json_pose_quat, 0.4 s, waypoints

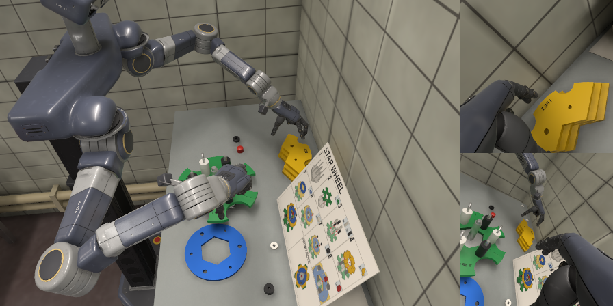R 370 -297 315, 10 19 -98, 46 86 21, 96, tips 15 -12 123, 24 106 124, 6 106 126, -10 40 66, -21 39 60. L 596 128 127, -1 0 -100, -97 24 1, 96, tips 15 10 124, 24 -103 125, 6 -103 125, -10 -40 66, -21 -39 60. Base. Camera 390 -835 974, -2 72 -69, 100 -5 -7
{"right": {"position": [0.370, -0.297, 0.315], "rotation": [0.025, 0.239, 0.965, 0.104], "gripper": 0.096, "thumb": [0.015, -0.012, 0.123], "index": [0.024, 0.106, 0.124], "middle": [0.006, 0.106, 0.126], "ring": [-0.010, 0.040, 0.066], "little": [-0.021, 0.039, 0.060]}, "left": {"position": [0.596, 0.128, 0.127], "rotation": [0.003, 0.618, -0.786, -0.001], "gripper": 0.096, "thumb": [0.015, 0.010, 0.124], "index": [0.024, -0.103, 0.125], "middle": [0.006, -0.103, 0.125], "ring": [-0.010, -0.040, 0.066], "little": [-0.021, -0.039, 0.060]}, "base": [0.000, 0.000, 0.000]}

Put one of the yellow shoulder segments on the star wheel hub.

{"right": {"position": [0.370, -0.298, 0.315], "middle": [0.006, 0.105, 0.126], "ring": [-0.010, 0.040, 0.065]}, "left": {"position": [0.648, 0.116, 0.089], "rotation": [0.002, 0.703, -0.712, 0.002], "little": [-0.021, -0.039, 0.059]}}
